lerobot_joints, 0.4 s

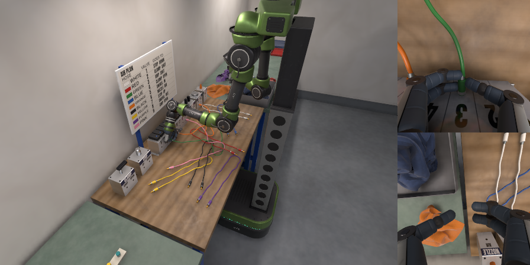R joints 29 -12 133 -38 -101 -134, 300 -421 173, -10 0 -99, 0 100 0, 26, tips 0 -22 130, 12 21 131, -12 21 131. L joints -3 3 94 -40 -96 -94, 487 268 36, -1 0 -100, 5 100 0, 5, tips 0 10 128, 12 -10 130, -12 -15 131. Torso joints 707. Base. Camera -145 1180 969, 34 -71 -62, -91 -41 -3
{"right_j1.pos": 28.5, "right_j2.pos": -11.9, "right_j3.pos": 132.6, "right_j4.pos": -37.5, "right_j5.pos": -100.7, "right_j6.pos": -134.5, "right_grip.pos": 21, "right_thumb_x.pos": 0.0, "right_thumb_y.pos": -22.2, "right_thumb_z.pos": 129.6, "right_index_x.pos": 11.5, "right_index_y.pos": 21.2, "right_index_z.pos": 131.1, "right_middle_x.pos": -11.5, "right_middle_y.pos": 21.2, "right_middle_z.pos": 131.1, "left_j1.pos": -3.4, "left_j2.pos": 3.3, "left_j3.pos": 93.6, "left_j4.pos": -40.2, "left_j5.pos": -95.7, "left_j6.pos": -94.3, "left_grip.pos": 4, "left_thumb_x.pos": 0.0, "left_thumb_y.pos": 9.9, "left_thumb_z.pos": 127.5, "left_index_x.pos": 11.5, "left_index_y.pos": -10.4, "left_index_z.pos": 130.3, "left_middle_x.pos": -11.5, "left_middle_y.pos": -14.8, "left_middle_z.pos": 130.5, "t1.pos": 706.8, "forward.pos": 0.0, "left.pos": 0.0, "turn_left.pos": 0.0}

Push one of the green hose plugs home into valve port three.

{"right_j1.pos": 28.5, "right_j2.pos": -11.9, "right_j3.pos": 132.6, "right_j4.pos": -37.5, "right_j5.pos": -100.7, "right_j6.pos": -134.5, "right_grip.pos": 21, "right_thumb_x.pos": 0.0, "right_thumb_y.pos": -22.3, "right_thumb_z.pos": 129.8, "right_index_x.pos": 11.5, "right_index_y.pos": 21.8, "right_index_z.pos": 131.2, "right_middle_x.pos": -11.5, "right_middle_y.pos": 21.9, "right_middle_z.pos": 131.2, "left_j1.pos": -3.4, "left_j2.pos": 3.2, "left_j3.pos": 93.7, "left_j4.pos": -40.2, "left_j5.pos": -95.6, "left_j6.pos": -94.3, "left_grip.pos": 22, "left_thumb_x.pos": 0.0, "left_thumb_y.pos": 23.7, "left_thumb_z.pos": 129.6, "left_index_x.pos": 11.5, "left_index_y.pos": -21.5, "left_index_z.pos": 130.3, "left_middle_x.pos": -11.5, "left_middle_y.pos": -21.3, "left_middle_z.pos": 130.5, "t1.pos": 706.8, "forward.pos": 0.1, "left.pos": 0.0, "turn_left.pos": 0.0}
